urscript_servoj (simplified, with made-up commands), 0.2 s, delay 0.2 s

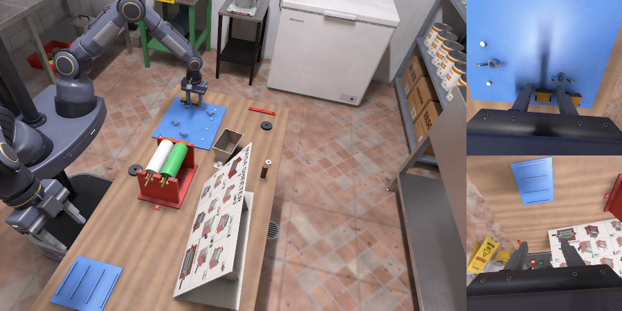R joints -28 23 -69 84 24 56 -47, 508 -440 276, 42 0 -91, 0 100 0, 61. L joints 6 43 -29 87 2 44 65, 483 412 22, 0 0 -100, -100 -5 0, 44. Torso joints 504. Base. Camera 908 -680 933, -13 67 -73, 96 27 8
right: servoj([-0.4814, 0.3989, -1.2122, 1.4632, 0.4236, 0.9828, -0.8120])
right: rq_move(114)
left: servoj([0.1098, 0.7516, -0.5042, 1.5248, 0.0349, 0.7679, 1.1298])
left: rq_move(152)
set_torso([0.504])
set_base([0.000, 0.000, 0.0000])

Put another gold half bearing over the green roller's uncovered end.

left: servoj([0.1169, 0.7604, -0.5036, 1.5227, 0.0400, 0.7596, 1.1312])
left: rq_move(151)
